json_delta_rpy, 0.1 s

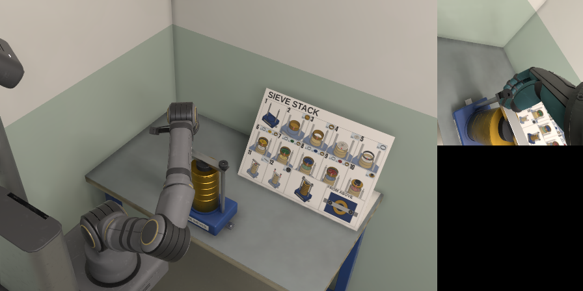R 373 -20 241, -1 -1 -100, 88 47 -1, 17, tips 12 25 104, 20 54 105, 3 55 105. Base. Camera -506 -712 1207, 63 42 -65, 56 -83 1

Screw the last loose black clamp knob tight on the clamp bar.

{"arm": {"rotation": {"roll": 0.0, "pitch": 0.0, "yaw": -12.6}, "grip": 0.01, "thumb": {"thumb_x": 0.7, "thumb_y": -1.5, "thumb_z": 1.0}}}
